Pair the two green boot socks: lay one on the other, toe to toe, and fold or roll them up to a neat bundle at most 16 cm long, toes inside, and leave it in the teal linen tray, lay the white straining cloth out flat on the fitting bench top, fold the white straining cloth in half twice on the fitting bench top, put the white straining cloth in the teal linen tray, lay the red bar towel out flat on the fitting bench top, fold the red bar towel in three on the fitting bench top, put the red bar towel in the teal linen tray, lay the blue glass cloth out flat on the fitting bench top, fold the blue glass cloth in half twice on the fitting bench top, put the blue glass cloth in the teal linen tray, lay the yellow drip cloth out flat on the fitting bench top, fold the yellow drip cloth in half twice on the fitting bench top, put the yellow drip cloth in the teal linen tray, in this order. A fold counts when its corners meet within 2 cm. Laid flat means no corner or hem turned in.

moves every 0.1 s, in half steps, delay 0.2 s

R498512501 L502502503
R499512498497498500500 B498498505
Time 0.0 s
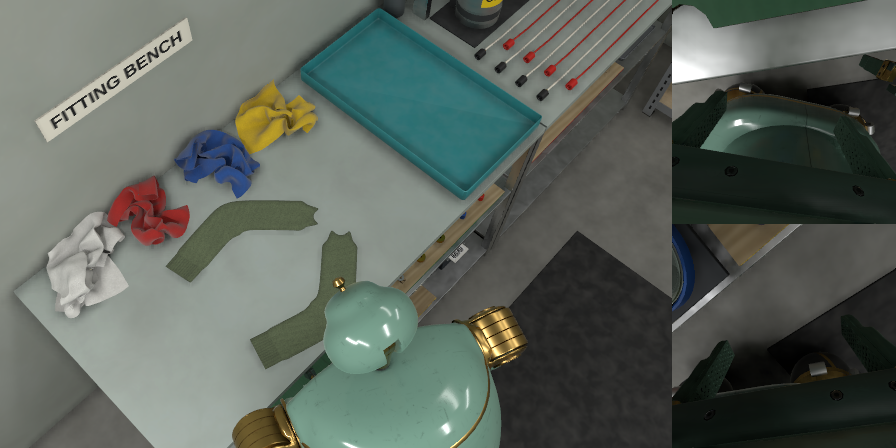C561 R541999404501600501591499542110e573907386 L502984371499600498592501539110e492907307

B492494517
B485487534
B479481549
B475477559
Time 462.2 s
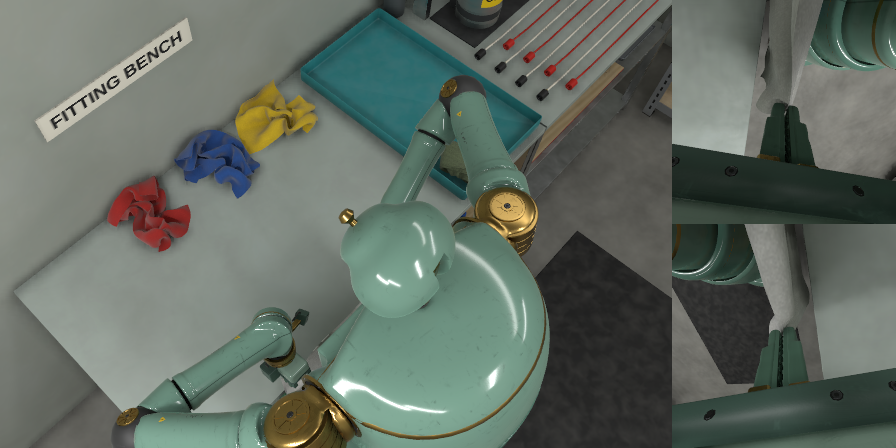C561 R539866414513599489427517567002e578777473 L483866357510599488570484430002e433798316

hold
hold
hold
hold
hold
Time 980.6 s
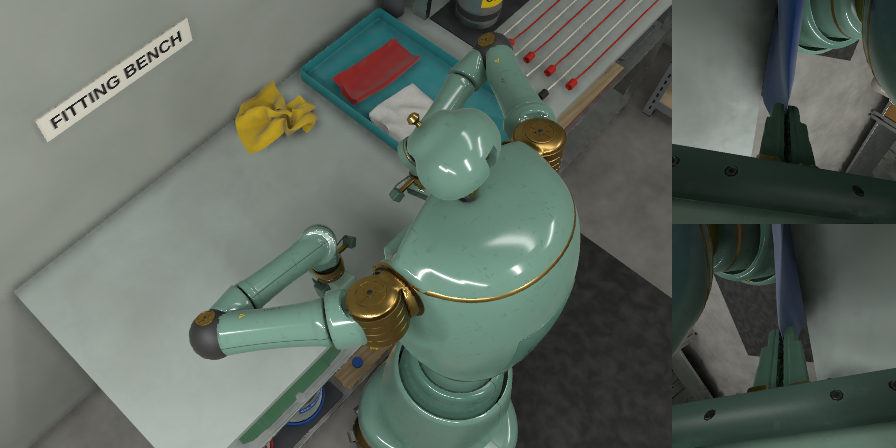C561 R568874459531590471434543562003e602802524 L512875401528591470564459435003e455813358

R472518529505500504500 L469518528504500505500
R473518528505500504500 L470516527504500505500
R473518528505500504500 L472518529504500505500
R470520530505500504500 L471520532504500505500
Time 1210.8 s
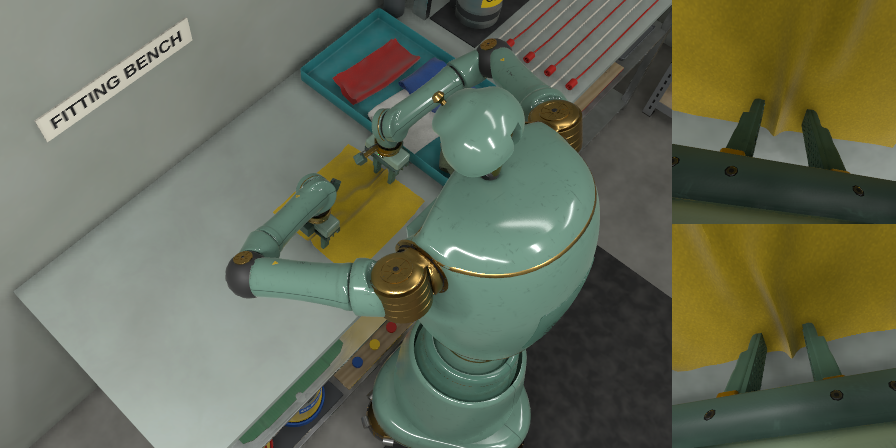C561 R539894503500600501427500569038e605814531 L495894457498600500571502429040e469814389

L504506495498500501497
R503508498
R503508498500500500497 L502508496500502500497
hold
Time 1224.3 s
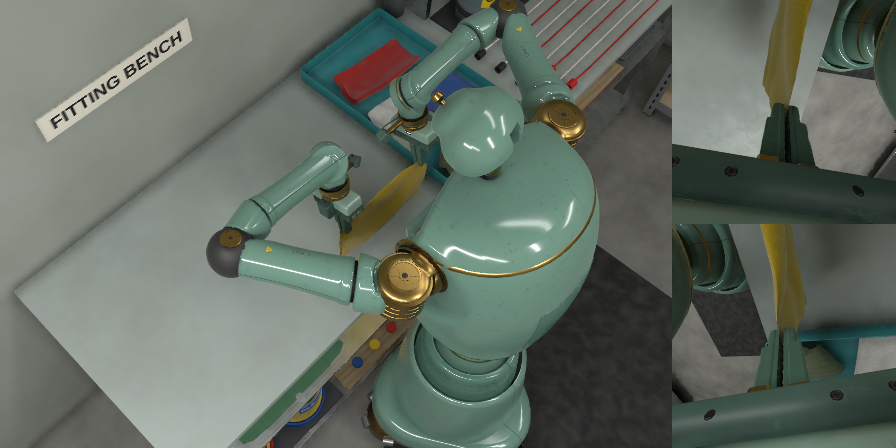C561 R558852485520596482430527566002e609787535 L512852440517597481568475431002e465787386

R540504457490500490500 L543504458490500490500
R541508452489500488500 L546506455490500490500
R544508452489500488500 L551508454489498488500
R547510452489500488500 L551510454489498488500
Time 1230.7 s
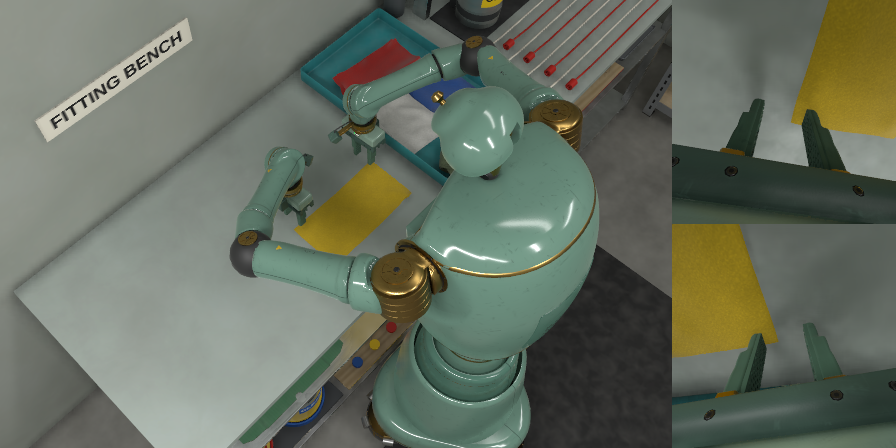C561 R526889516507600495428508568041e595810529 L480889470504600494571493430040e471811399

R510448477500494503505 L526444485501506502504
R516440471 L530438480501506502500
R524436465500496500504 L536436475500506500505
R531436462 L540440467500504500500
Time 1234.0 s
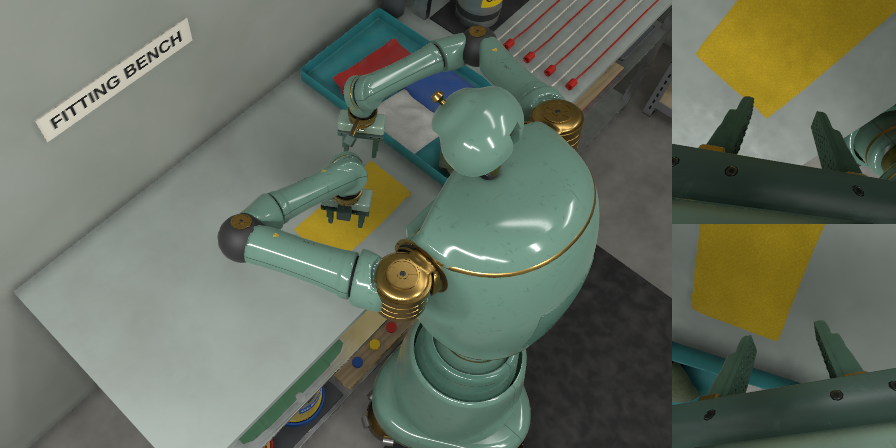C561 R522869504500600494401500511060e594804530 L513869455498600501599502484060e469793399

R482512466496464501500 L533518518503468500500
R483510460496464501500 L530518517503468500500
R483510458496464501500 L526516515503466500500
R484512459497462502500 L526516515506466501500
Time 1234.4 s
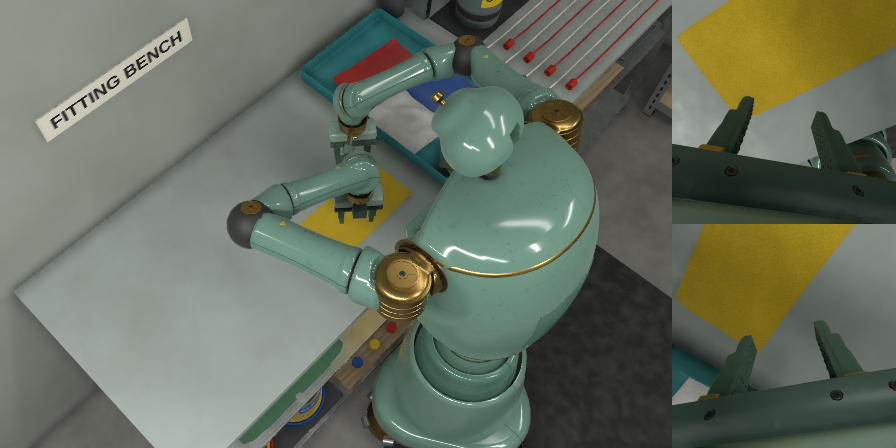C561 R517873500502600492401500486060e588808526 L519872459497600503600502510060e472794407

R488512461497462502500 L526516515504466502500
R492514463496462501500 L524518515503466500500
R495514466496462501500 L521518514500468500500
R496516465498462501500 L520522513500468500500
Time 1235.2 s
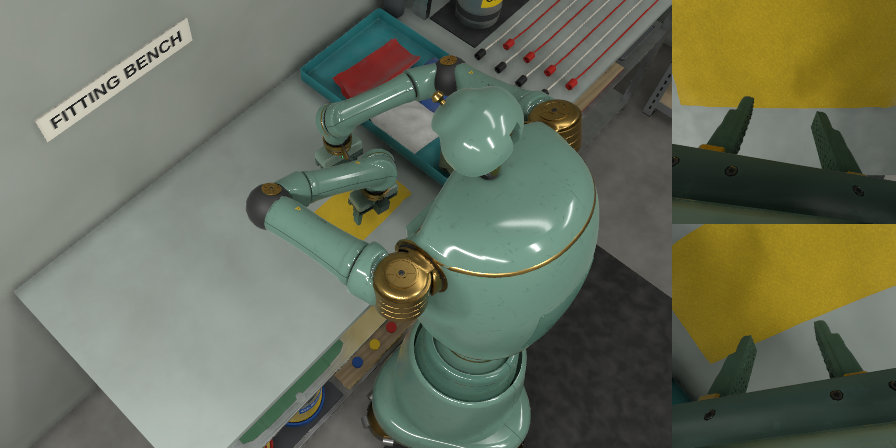C561 R511881491508599489420499440060e579815517 L527880466495600503582503557060e480798419

R501504472498480501500 L510510503500486500500
R504498475 L508506501
R506494478500492503500 L506502498501498502500
R506494481
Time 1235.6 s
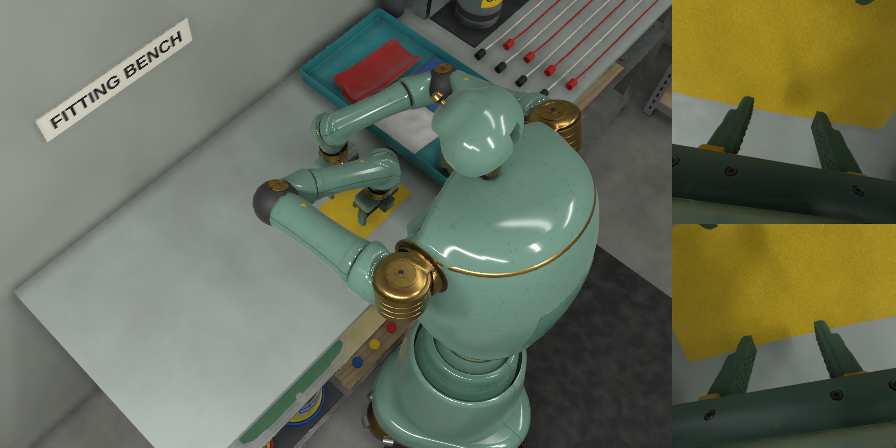C561 R510884488511599489431500428060e576818514 L528883468494600502572503570060e483800422

L503500498500500500500
hold
hold
hold
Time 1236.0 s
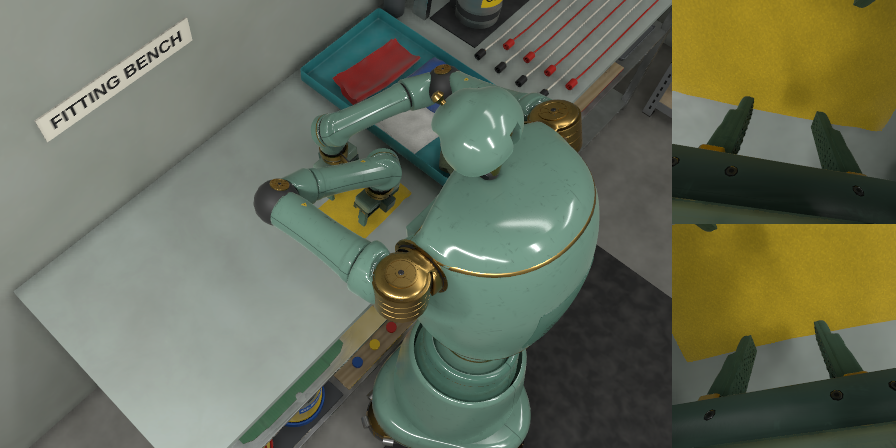C561 R510884488511599489432499427060e576818514 L529883468494600503571502570060e483800422

hold
hold
R504492482 L506500495
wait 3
R503496480 L505506496
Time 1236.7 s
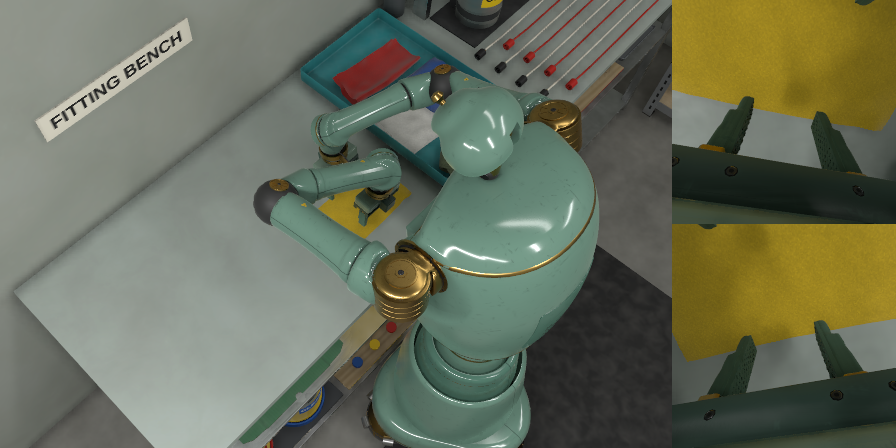C561 R510884488511599489431499427060e576818514 L529883468494600503571502570060e483800422

R503502480 L505514496
R502508479 L505522496501500502500
R502512479 L508526497
R503514478 L508528497
R503514478 L506526495
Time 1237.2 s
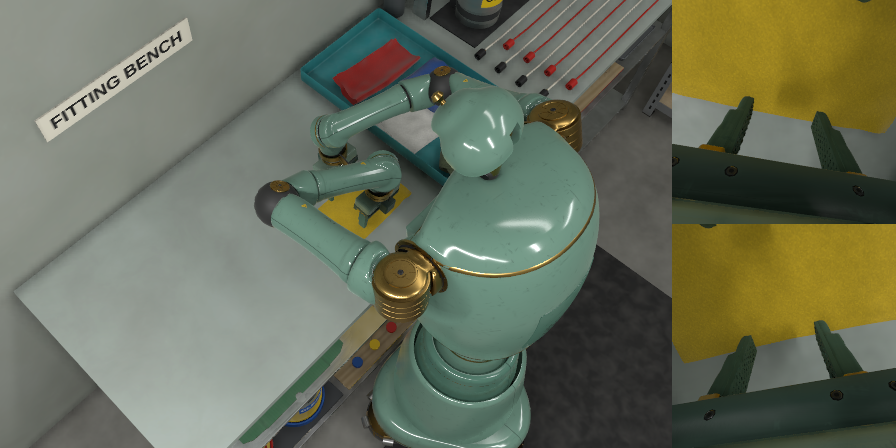C561 R510886488511599489431499427060e576819513 L529886468494600503571502570060e483802422

R502510479498492504500 L505520494503498500500
R502502479 L504514495
R503496478 L502508496
hold
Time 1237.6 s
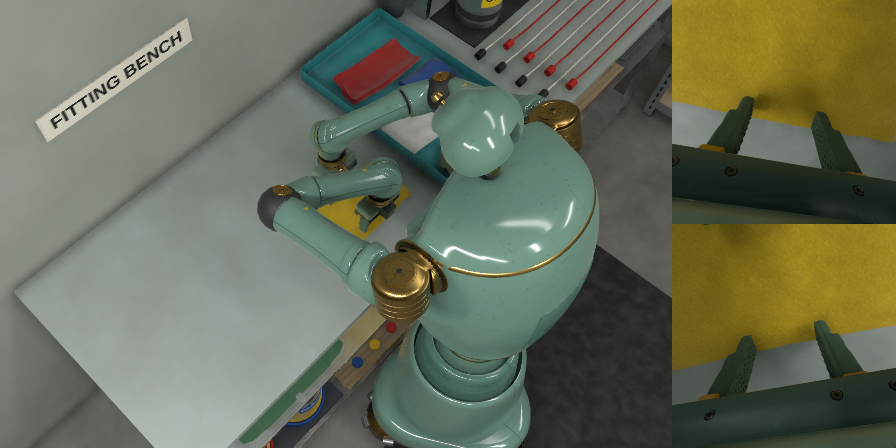C561 R509891488511599489432499427060e576822512 L530891468494600504571502571060e484806422

R504492475
hold
hold
hold
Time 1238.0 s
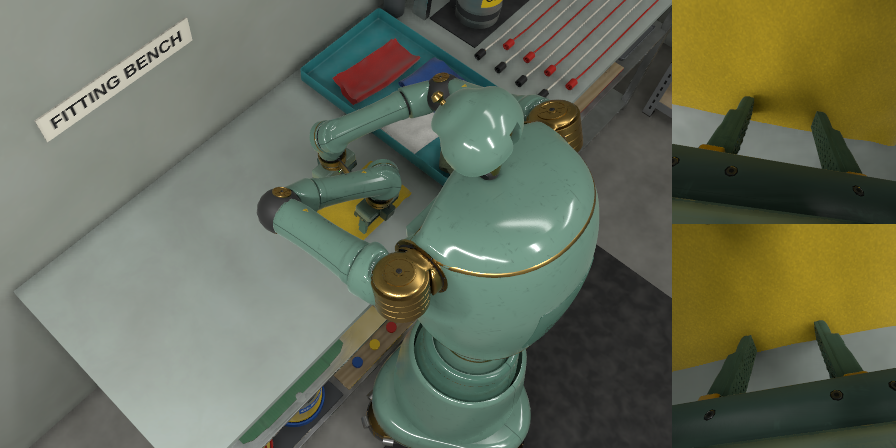C561 R509892488511599489432499427060e576822511 L529892468494600504570501571060e484806421

L505502496
R504492475 L505504496
R504494475 L505506496
R504496475 L505506496
R504496475 L504506495
R505496474 L502506496
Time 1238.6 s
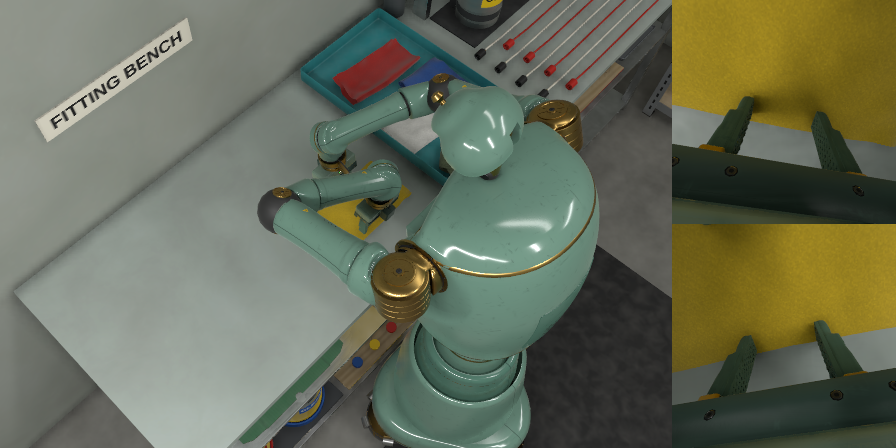C561 R509892488511599489432499427060e576823511 L529893468494600504570501571060e484807421

R505494474 L503506498
R504496475 L505508496
hold
L502506496
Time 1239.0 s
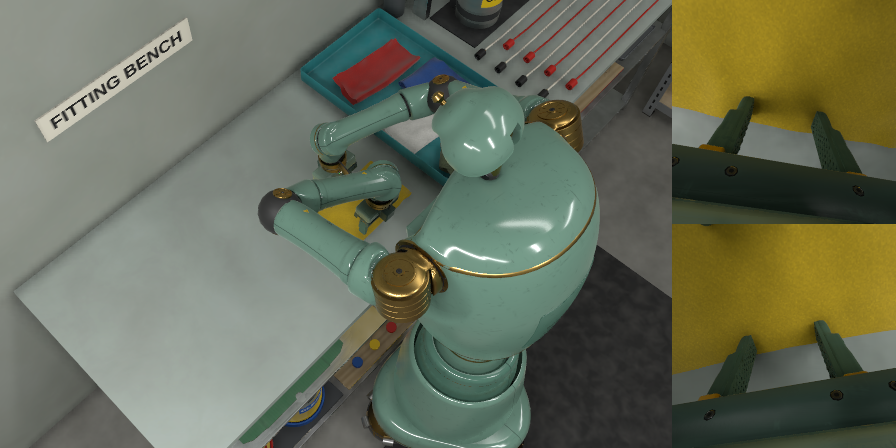C561 R510893488510599489432499427060e576823511 L529893468494600504570501571060e484807421

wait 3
R505496476498492504497
R505494476
hold
R504494475498492504497
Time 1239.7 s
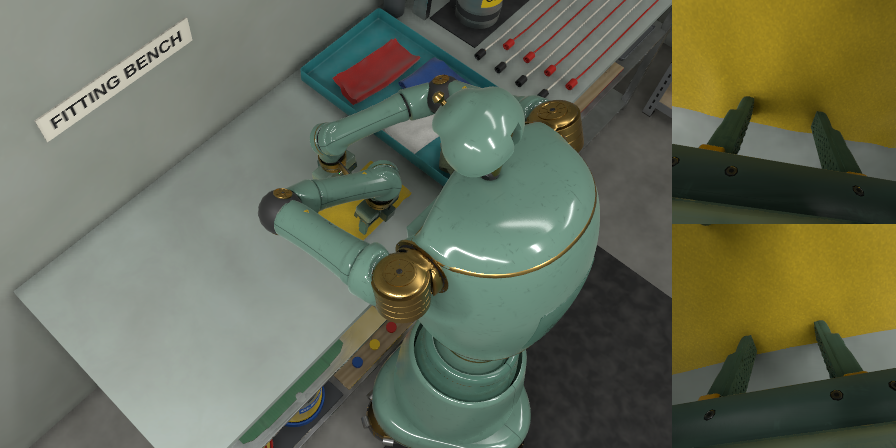C561 R510893488510599489431499427060e576823511 L529893468494600504570501571060e484807421

hold
L505504496
R502496473497492502497
L505506496
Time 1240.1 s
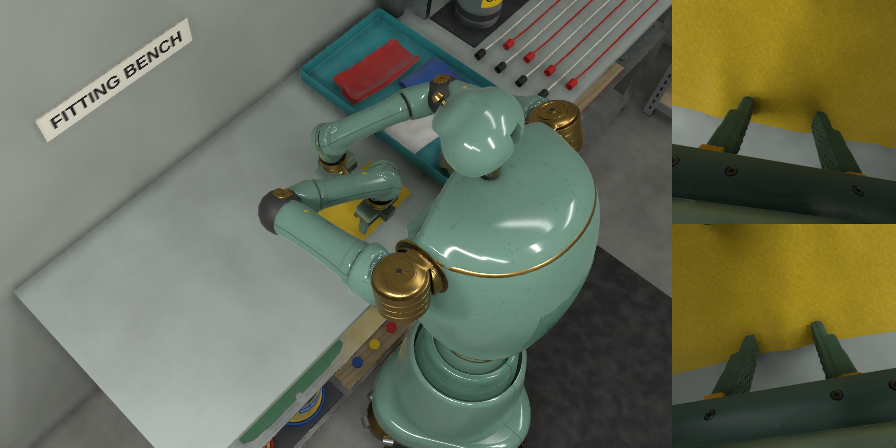C561 R510893488510599490432499427054e576823511 L529893468494600504570501571060e484807421

R504494475498492504497
hold
R504494475498494504497
hold
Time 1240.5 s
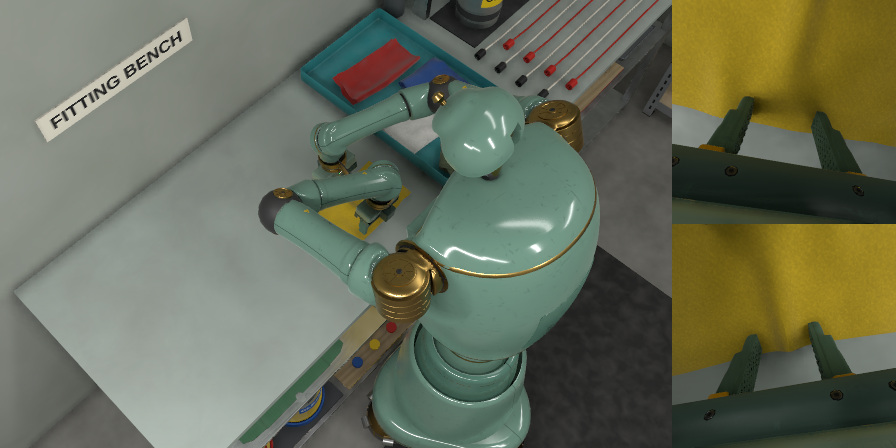C561 R510893488510599490432499427049e576823511 L529893468494600504570502571060e484807422

R502496473497492502497
hold
R504494475498492504497
hold
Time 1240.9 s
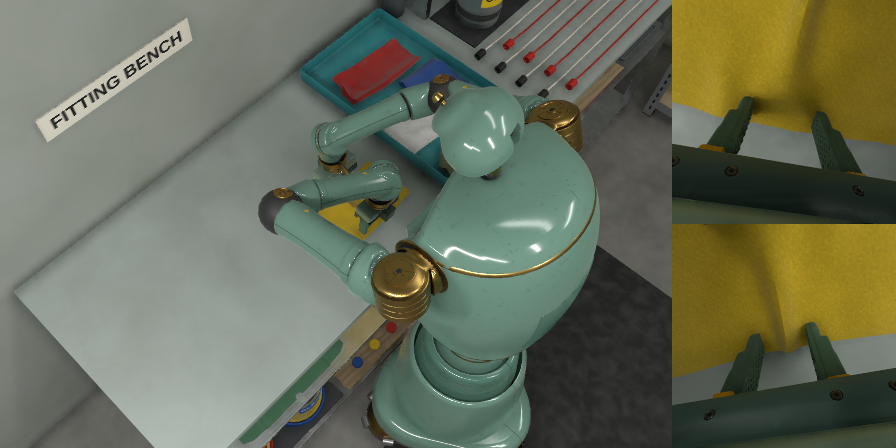C561 R509893488510599489431499427043e576823511 L529893468494600504570502571060e484807422

hold
hold
hold
R504496475
hold
hold
hold
hold
R504494475
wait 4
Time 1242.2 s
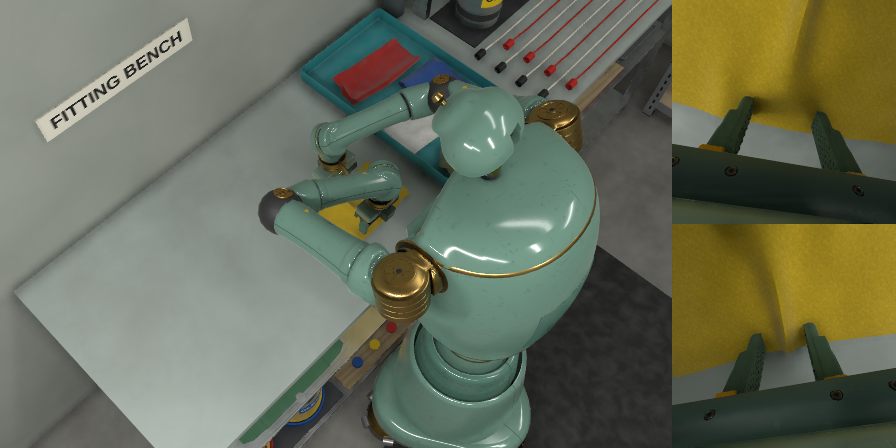C561 R509893488510599490431499427040e576823511 L529893468494600504570502571060e484807422

R504496475
hold
hold
hold
R504494475 L504508495
hold
L505506496
R504496475
hold
hold
R504494475
hold
hold
R504496475
hold
hold
hold
R504494475
hold
hold
hold
R504496475
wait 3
R504494475
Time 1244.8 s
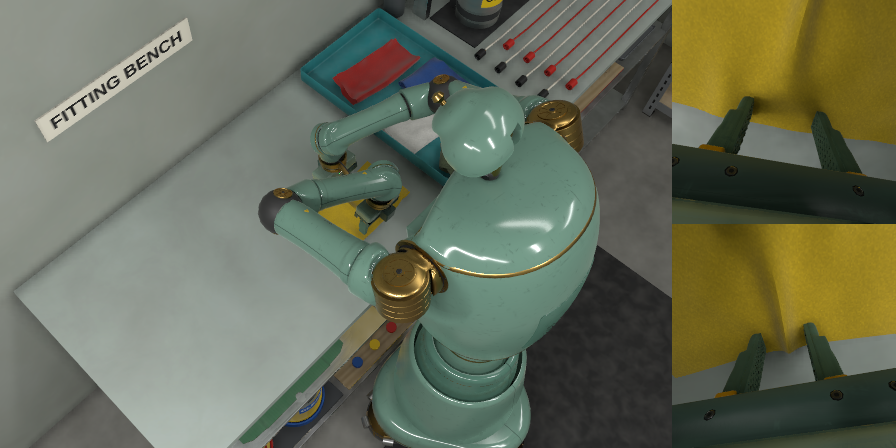C561 R509893488510599490431499427040e576823511 L529893468494600504570502571060e484807422

hold
hold
hold
R504496475
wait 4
R504494475
R504494475497492502497
hold
R505496474500492503497
R504494472
R502494473498492504497 L504506495500500500497
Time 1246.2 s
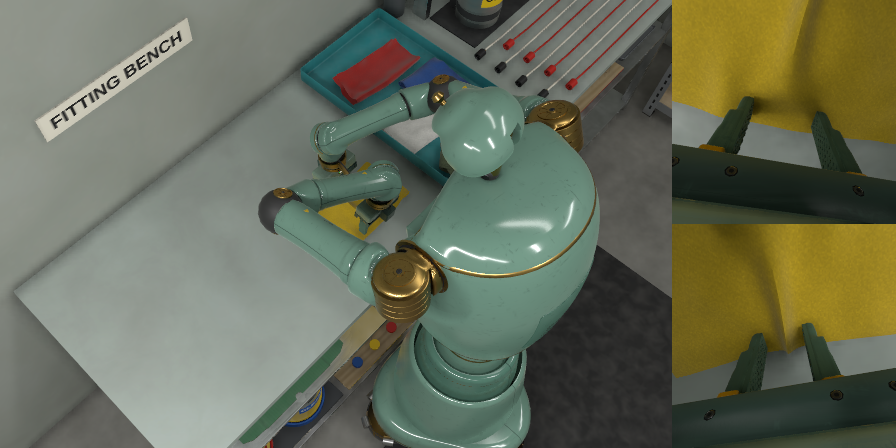C561 R509893489510599489431499427037e576823511 L529893468494600504570502571060e484807422

hold
R505496474497492502497 L505506496500500500497
hold
R504494475498490504497 L505506496500500500497
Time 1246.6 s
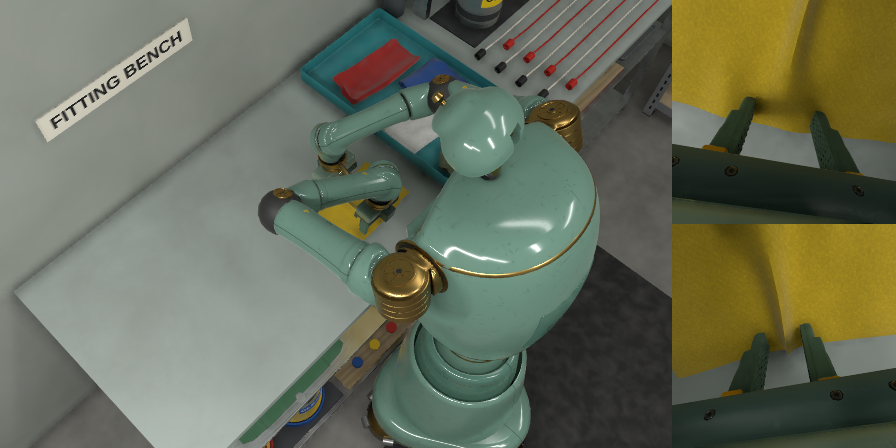C561 R509893488510599490431499428033e576823511 L529893468494600504570502571057e484807421

hold
R504496472498492501497 L505508496500500500497
L505506496
R502494473498492504497 L504506495500500500497
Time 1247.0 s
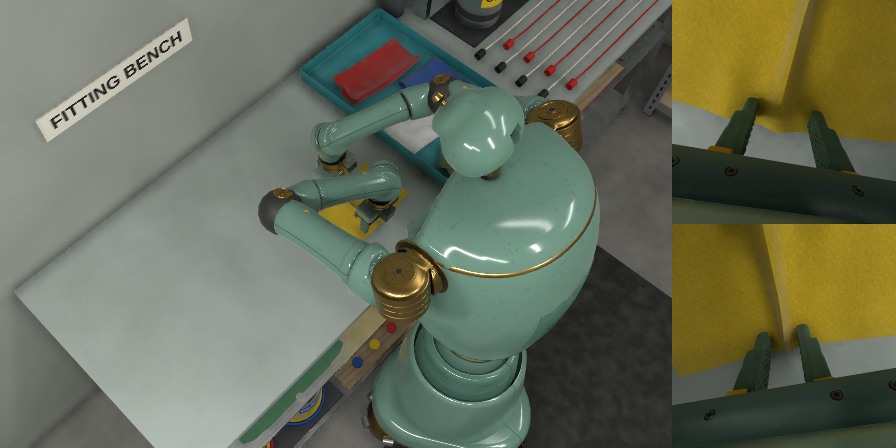C561 R509893489510599489432499427027e576823511 L529893468494600504570502571052e484807421

R504494475498492504490
R505494474498492504497 L505506496500500500497
R504494472498492504505
hold
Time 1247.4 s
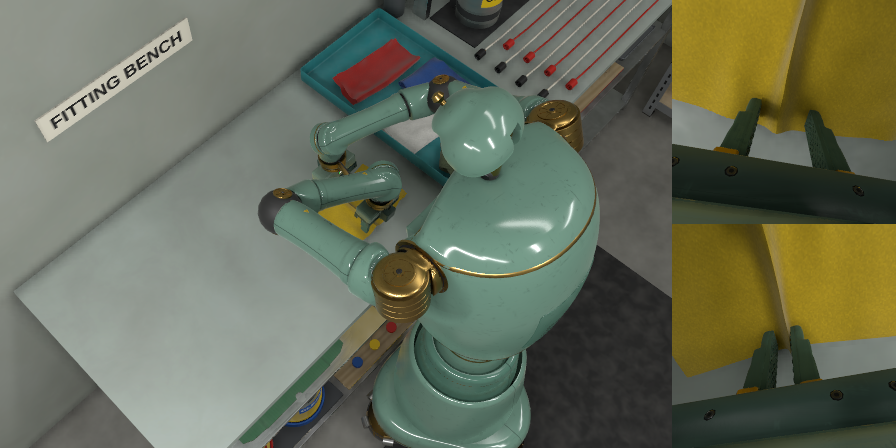C561 R509893489510599490431500428015e576823511 L529893468494600504571501571046e484807421

hold
R504496475497490502497 L505506496500500500497
hold
R505494474500492503497
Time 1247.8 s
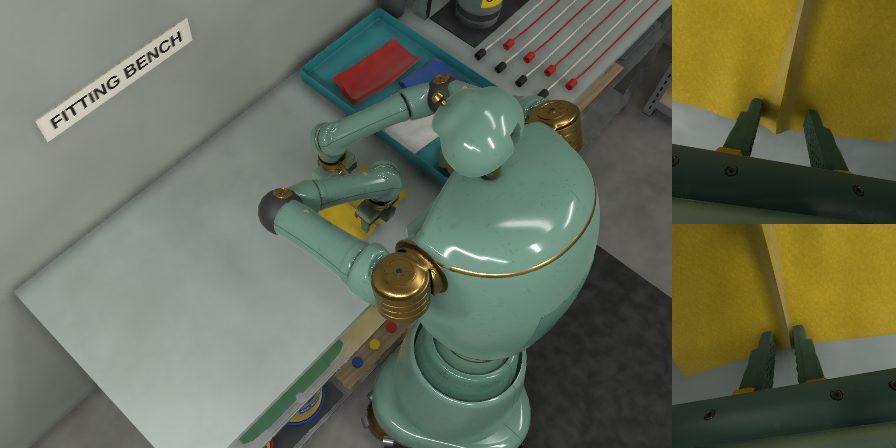C561 R509893489510599490431499428019e576823511 L529893468494600504571501571040e484807421

hold
hold
R504494472497492502500
hold
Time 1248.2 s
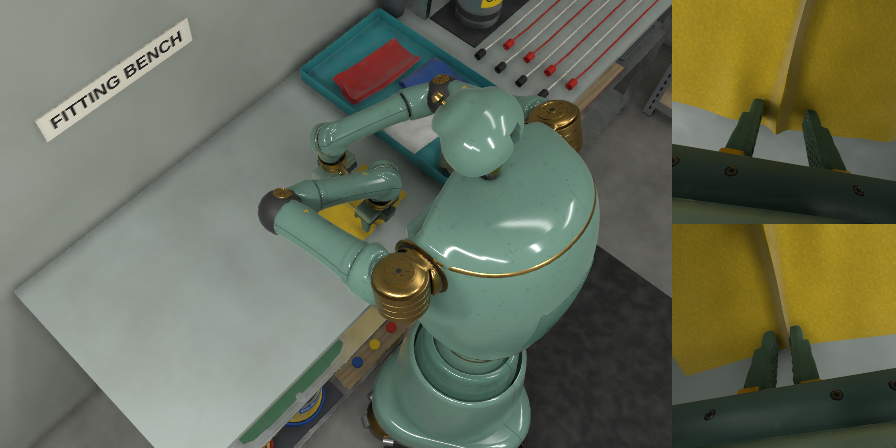C561 R509893489510599490431500427014e576823511 L529893468494600504571501571040e484807421

R504496472
R504496472498492504505
R504494472
R504494475497490502497
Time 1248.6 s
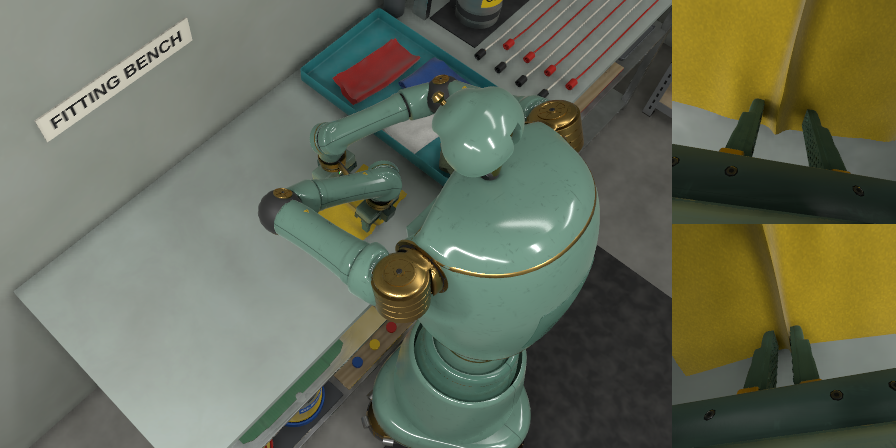C561 R509893489510599490431500428015e576823511 L529893468494600504571501571040e484807421

hold
R504496472498492504497
R504494472498492504492
hold
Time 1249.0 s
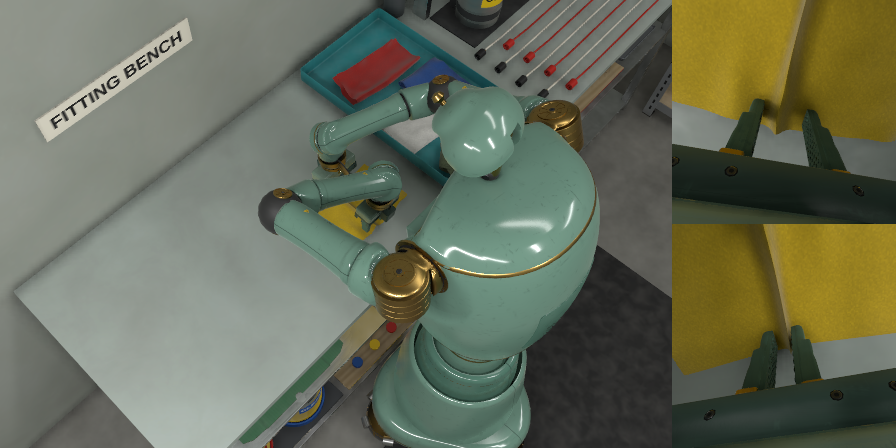C561 R509893489511599489431499427014e576823511 L529893468494600504571501571040e484807421

R504494475500492503508
hold
hold
hold
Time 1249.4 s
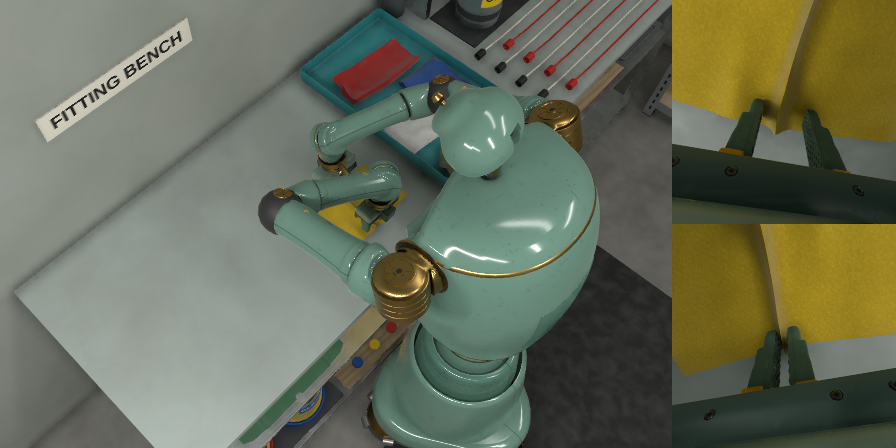C561 R509893489510599490431500428015e576823511 L529893468494600504571501571040e484807421

hold
R504496472
hold
R505494474
hold
hold
hold
hold
R504496472
hold
hold
R505494474
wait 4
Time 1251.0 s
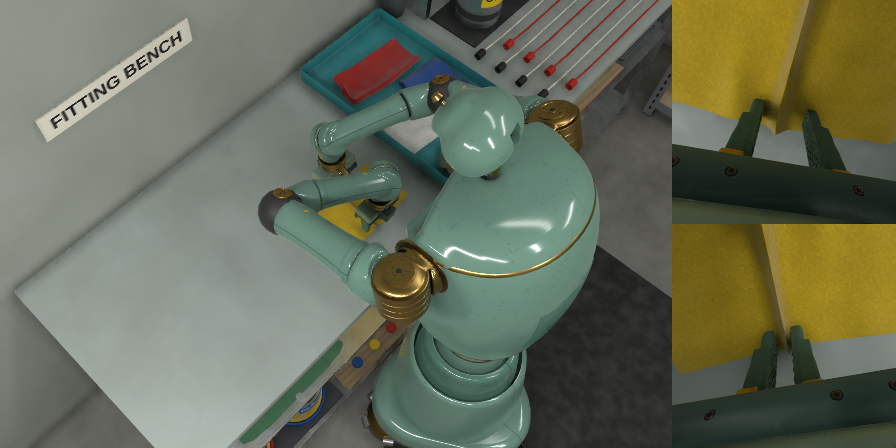C561 R509893489510599490431500428015e576823511 L530893468494600504571501571040e484807421

R504496472
hold
hold
R504494472
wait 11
R504496472497490502497 L505508496500500500497
L505506496
R505494474498492504497 L505506496500500500497
hold
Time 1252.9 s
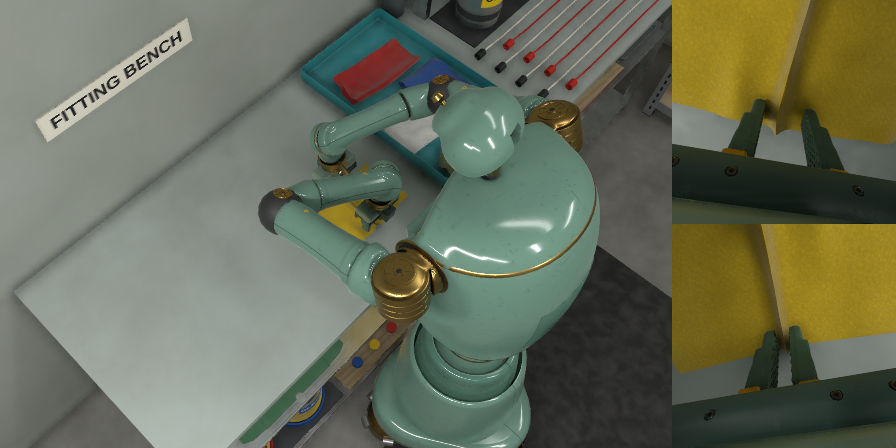C561 R509893489510599490431500427012e576823511 L530893468494600504571501571038e484807421

R504494472497492502497 L505506496498500501497
hold
R504496475 L504506495500500500497
hold
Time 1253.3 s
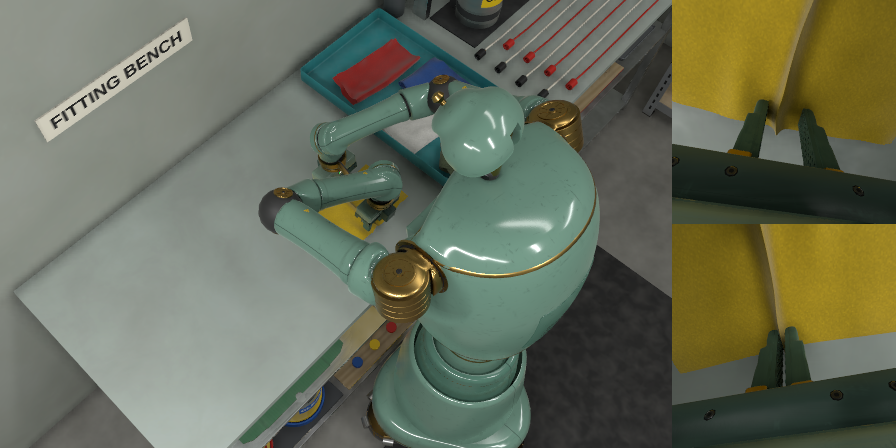C561 R509893489510599489431499428005e576823511 L530893468493600504571502571032e484807422

L504506495500500500497
R505494474
R505494474500490503497 L503508498498500501497
hold
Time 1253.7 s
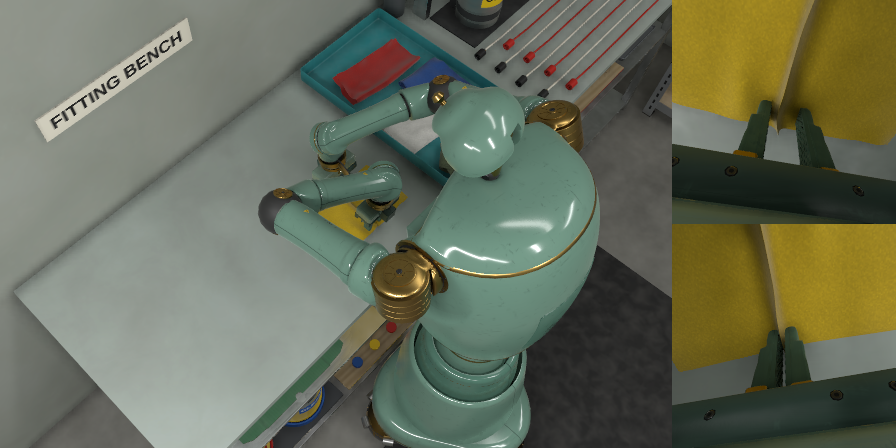C561 R509893489510599489431499428005e576823511 L530893468494600505571501571027e484807421

L504506495500500500497
R504494475498492504500
L505506496500500500497
R504496475498492504507
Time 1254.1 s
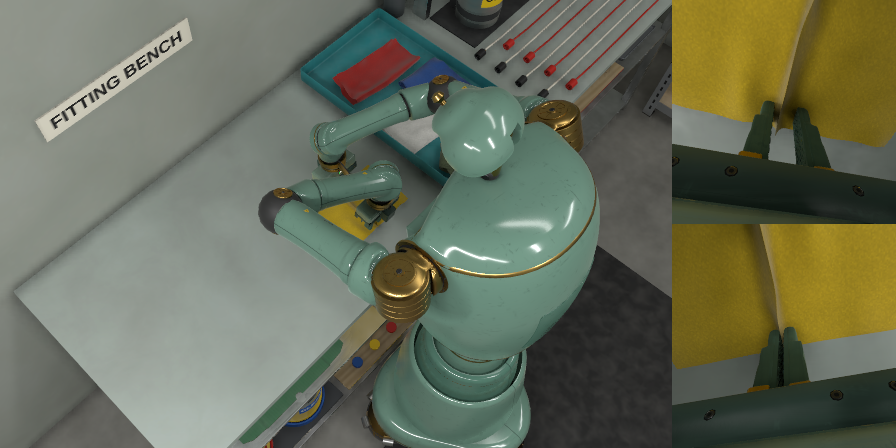C561 R509893489510599489431500427002e576823511 L530893468494600504571501571021e484807422

L505506496498500501497
R504494475
L504506495500500500497
hold
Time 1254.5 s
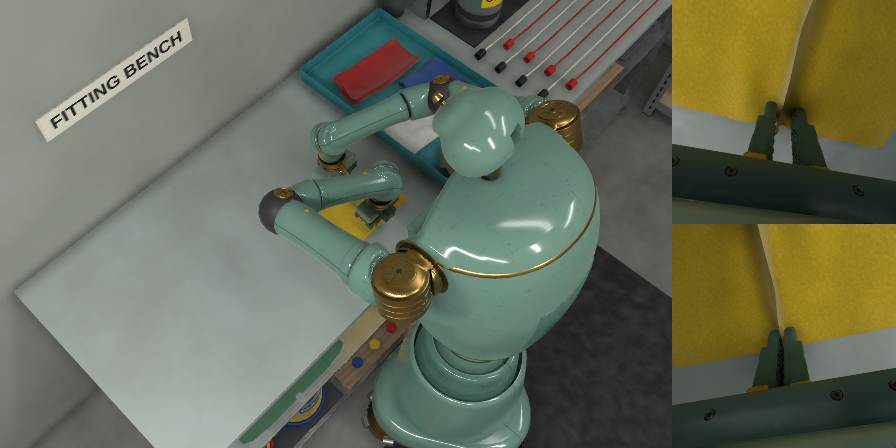C561 R509893489510599489431499427003e576823511 L530893468493600504571502571016e484807422

L505508496500500500497
L505506496
R504496475 L505506496498500501497
hold
